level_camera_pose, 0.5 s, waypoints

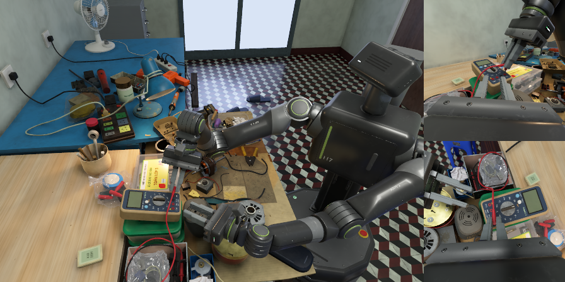R -107 643 555, -24 87 -43, -97 -21 12, 8. L -55 659 482, -88 2 47, 47 15 87, 26. Camera 1496, 1 64 77, 100 -1 0
R473661389476587457403479512008 L486665371412502547547515587026

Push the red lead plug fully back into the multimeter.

R473662389475587457403479512000
